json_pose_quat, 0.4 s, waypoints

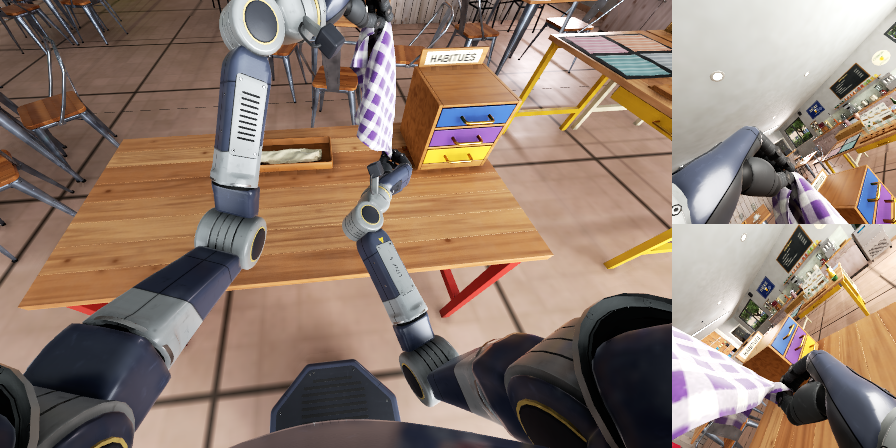R 616 -190 238, 99 7 -10, 7 -100 0, 0, tips 15 46 121, 20 56 124, 4 54 124, -13 52 122, -28 54 109. L 629 -139 521, 47 -67 -57, -33 47 -82, 0, tips 14 -40 125, 22 -51 126, 2 -50 126, -13 -47 121, -28 -49 109. Base. Head -6 54. Camera 106 -8 662, 58 -6 -81, -10 -100 0
{"right": {"position": [0.616, -0.190, 0.238], "rotation": [0.024, -0.743, -0.024, -0.669], "gripper": 0.000, "thumb": [0.015, 0.046, 0.121], "index": [0.020, 0.056, 0.124], "middle": [0.004, 0.054, 0.124], "ring": [-0.013, 0.052, 0.122], "little": [-0.028, 0.054, 0.109]}, "left": {"position": [0.629, -0.139, 0.521], "rotation": [0.140, -0.266, 0.846, -0.440], "gripper": 0.000, "thumb": [0.014, -0.040, 0.125], "index": [0.022, -0.051, 0.126], "middle": [0.002, -0.050, 0.126], "ring": [-0.013, -0.047, 0.121], "little": [-0.028, -0.049, 0.109]}, "base": [0.000, 0.000, 0.000], "head": [-0.098, 0.949]}

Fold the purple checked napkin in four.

{"right": {"position": [0.616, -0.190, 0.239], "rotation": [0.025, -0.745, -0.031, -0.666], "thumb": [0.018, 0.066, 0.111], "index": [0.020, 0.042, 0.118], "middle": [0.005, 0.048, 0.122]}, "left": {"position": [0.628, -0.135, 0.520], "rotation": [0.139, -0.269, 0.846, -0.439], "thumb": [0.019, -0.074, 0.108], "index": [0.019, -0.032, 0.117], "middle": [0.005, -0.040, 0.121], "little": [-0.028, -0.050, 0.109]}}
